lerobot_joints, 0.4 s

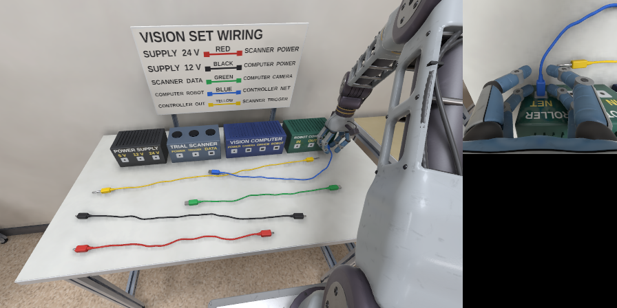R joints 27 44 89 -1 50 -118, 817 -284 888, -7 2 -100, -2 100 2, 22, tips 19 -20 146, 18 18 146, -18 20 146, -18 -20 146. Torso joints 416. Base. Head -7 43. Camera 292 180 1392, 73 -9 -68, -12 -99 0
{"j1.pos": 27.5, "j2.pos": 44.5, "j3.pos": 89.3, "j4.pos": -1.2, "j5.pos": 50.1, "j6.pos": -117.8, "grip.pos": 18, "thumb_x.pos": 18.6, "thumb_y.pos": -20.4, "thumb_z.pos": 146.2, "index_x.pos": 18.4, "index_y.pos": 18.0, "index_z.pos": 146.2, "middle_x.pos": -18.4, "middle_y.pos": 19.9, "middle_z.pos": 146.2, "ring_x.pos": -18.4, "ring_y.pos": -19.7, "ring_z.pos": 146.1, "t1.pos": 415.7, "forward.pos": 0.0, "left.pos": 0.0, "turn_left.pos": 0.0, "pan.pos": -7.0, "tilt.pos": 43.1}

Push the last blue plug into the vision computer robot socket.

{"j1.pos": 26.9, "j2.pos": 41.0, "j3.pos": 91.6, "j4.pos": -1.1, "j5.pos": 51.3, "j6.pos": -117.6, "grip.pos": 24, "thumb_x.pos": 18.6, "thumb_y.pos": -22.9, "thumb_z.pos": 146.6, "index_x.pos": 18.4, "index_y.pos": 23.7, "index_z.pos": 146.6, "middle_x.pos": -18.4, "middle_y.pos": 23.2, "middle_z.pos": 146.6, "ring_x.pos": -18.4, "ring_y.pos": -22.9, "ring_z.pos": 146.5, "t1.pos": 415.7, "forward.pos": 0.0, "left.pos": -0.1, "turn_left.pos": 0.0, "pan.pos": -7.1, "tilt.pos": 43.1}
